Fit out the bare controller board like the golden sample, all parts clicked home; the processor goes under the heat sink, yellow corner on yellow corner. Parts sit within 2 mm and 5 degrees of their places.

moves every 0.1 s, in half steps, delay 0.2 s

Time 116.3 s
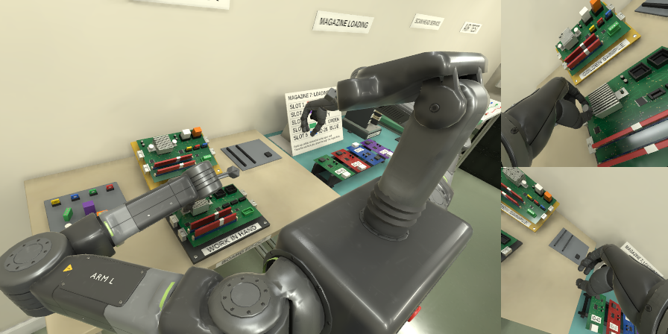C536 R568596446500600500439500579014t515532625i524561626m506562625r490541566l478539559e657573416 L477641386497600504561505421002t515465624i516442625m507455563r490457556l478458551e440604307

L500508497i503524489
L498510499t505476490i501525488m500500499r500500499l500500499
L498510499t507477491
L498510499
L500512497
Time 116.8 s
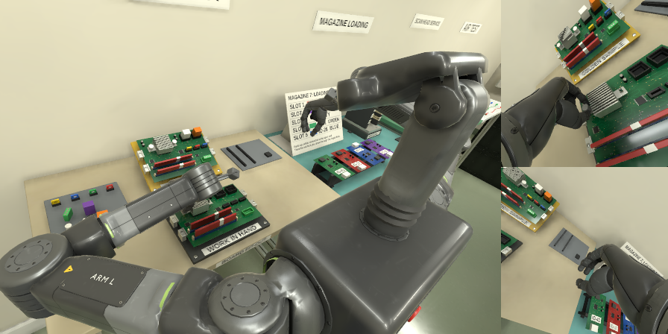C536 R568596446500600500439500579014t515532625i524561626m506562625r490541566l478539559e657573416 L477643386497600504561505421000t513463623i517443625m507455563r490457557l478459551e440605306

L500516497t507476490i504523489
L500518497
hold
hold
L497508498
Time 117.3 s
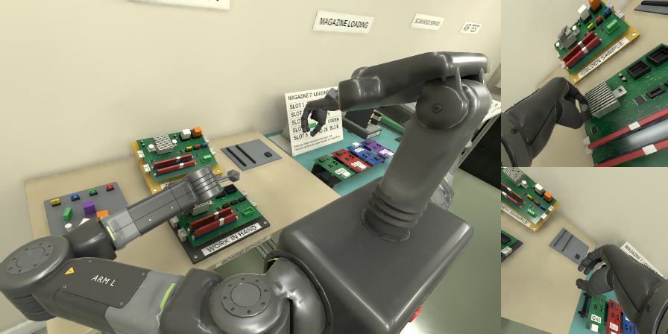C536 R568596445500600500439500579014t515532625i524561626m506562625r490541566l478539559e657573416 L478644386497600505561506421000t514464623i516443625m507455563r490457556l478459551e440606306

L497500498
L497496498
L500492497
L500492497
hold
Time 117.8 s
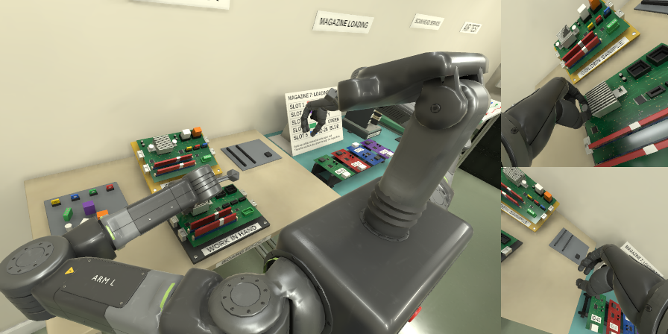C536 R568596446500600500439500579014t515532625i524561626m506562625r490541566l478539559e657573416 L477644386497600504561505421000t514464624i516443625m507455563r490457556l478459551e440606306

hold
L500496497t505481493i503517493
Lt502493498i501506498
Lt500501500i500499500
Lt500501500i500499500
Lt500502500i500499500
Lt500502500i499498500
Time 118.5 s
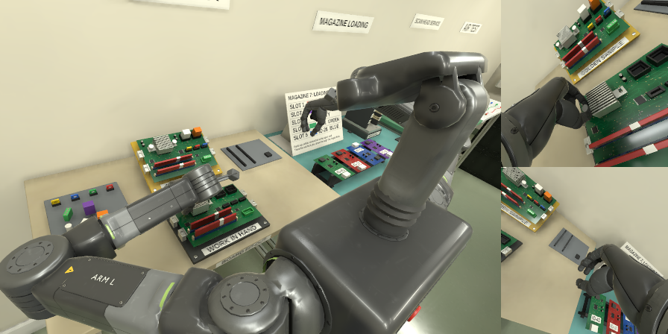C536 R568596446500600500439500579014t515532625i524561626m506562625r490541566l478539559e657573416 L477643386497600504561505421004t514466624i516441625m507455563r490457556l478459551e440606306

Lt500505500i499495500m500500502r500501501l500501501
Lt501505500i499494500r500503503l501502503
Li500496500m500501507r500502506l501502505
Li500498500m500501504r500501504
L500486497t500501500i500499500m500501507r500500503e498486503
L498462499m499500505r500500502l500499503
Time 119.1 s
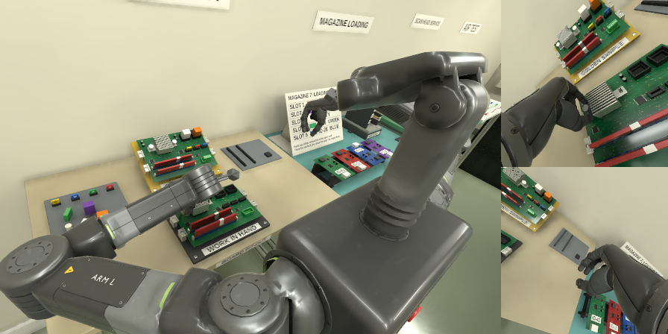C536 R568596446500600500439500579014t515532625i524561626m506562625r490541566l478539559e657573416 L477643386497600504561505421012t515472624i515434625m507456567r490460560l479461554e440605306

L482444494500502500500i500499500m499500505r500500502l500500504
L453440486500508500500r500500502
L417452476500514500500r500500502
L385468468500518500500m500500501r500500502
L369482463500524500500r500500502
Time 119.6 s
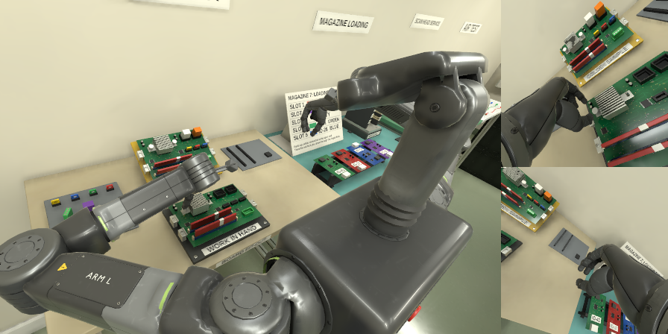C536 R568596446500600500439500579014t515532625i524561626m506562625r490541566l478539559e657573416 L472633385497600504559505419013t515472624i515433625m506457573r490460564l478461559e437598299

L362492463500528500500e494476381
L362496463500532500500e501478394
L363498464500532500500e506480418
L366500464500530500500
L369502466502528501500
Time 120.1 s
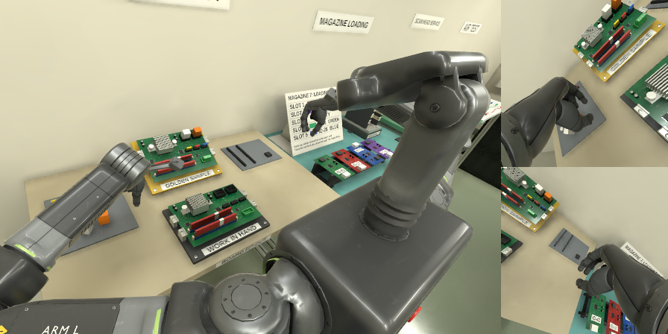C536 R568596445500600500439500579014t515532625i524561626m506562625r490541566l478539559e657573416 L440630376498600504539504408013t515473624i515433625m506457574r490460566l478461560e436593273

L378508468502526501500
L391516471502522501500
L412528477500518500500
L434538481500514500500
L454542487499510502500
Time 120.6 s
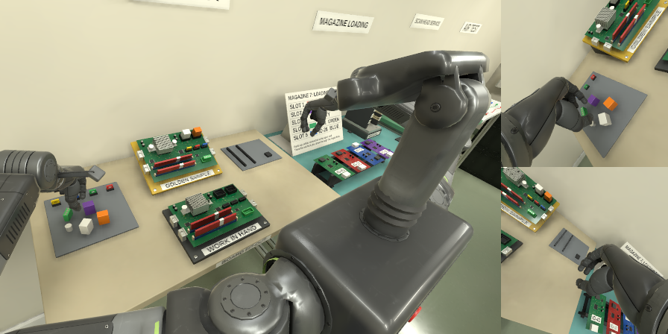C536 R568596445500600500439500579014t515532625i524561626m506562625r490541566l478539559e657573416 L410632369499600505519505402013t515473624i515433625m506457574r490460566l478461560e437593269

L473542492
L490530497
L498516499
hold
hold
